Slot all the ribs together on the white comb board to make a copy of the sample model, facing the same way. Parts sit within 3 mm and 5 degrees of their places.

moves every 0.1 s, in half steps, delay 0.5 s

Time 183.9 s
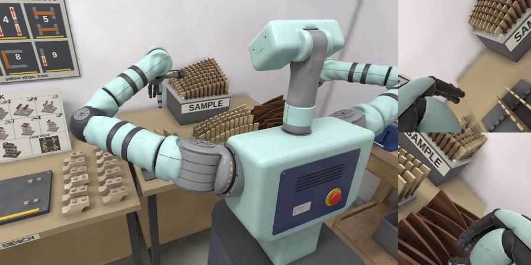C531 R616609513500600500460500592014t512526604i517552605m503552605e673558437 L464595472500600500540500409080t513510603i518411604m503411605e431578391

hold
hold
hold
hold
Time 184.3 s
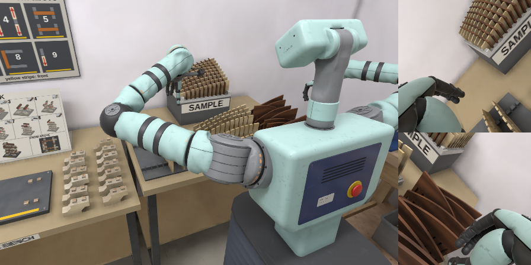C531 R630609520500600500460500592014t512526604i517552605m503552605e689558444 L479595478500600500540500409080t513510603i518411604m503411605e447578397

hold
hold
hold
hold
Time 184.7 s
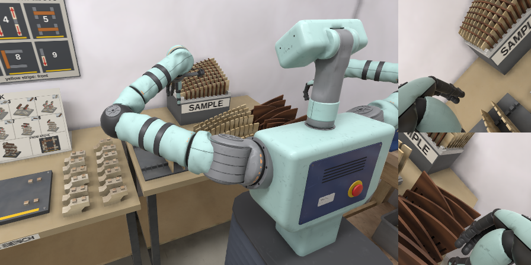C531 R629608519501600500460500592014t512526604i517552605m503552605e691558445 L478595478501600500541500409080t513510603i518411604m503411605e449578398

L498500497500502500500t500496501i500504501m500504500
L498500497500504500500t500490501i500510501m500510500
L498502497500508500500t500489501i500512501m500512500
L498506497502512499500t500487500i500512500m500512500
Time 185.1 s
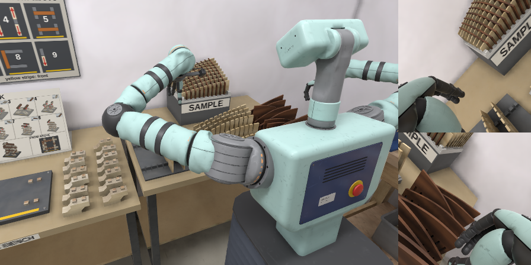C531 R631609520501600500460500592014t512526604i517552605m503552605e691558445 L479595478500600500540500409080t513510603i518411604m503411605e449578399

L495510496502516499500t500489500i500511500m500512500
L493514495500520500500t500489500i500511500m500512500
L493516495500522500500t500487500i500511500m500512500
L492516493502526499500t500488500i500511500m500512500
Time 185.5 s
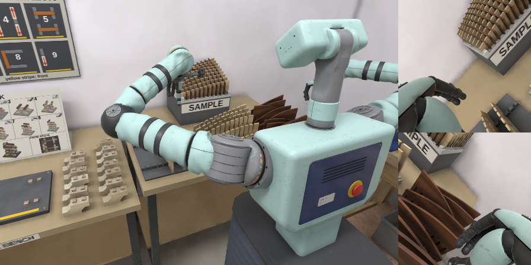C531 R630609520501600500460500592014t512526604i517552605m503552605e691558445 L479596478500600500538500408074t513504605i518418606m504417605e449579398

L493518492502530499500t500489500i500512500m500512500
L492520491502532499500t500490500m500511500
L491520492502532499500t500494500i500506500m500505500
L491522492501532502500t500496500i500504500m500504500
